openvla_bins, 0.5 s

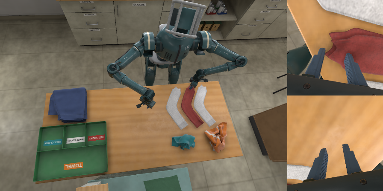R 20 78 1231, -8 39 92, -79 -59 18, 30. L 445 -87 1484, -10 44 89, -38 81 -44, 39. Base. Camera 1323, 8 -38 -92

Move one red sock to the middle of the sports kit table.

128 128 128 128 128 128 70 125 129 132 126 126 129 90 128 128 128
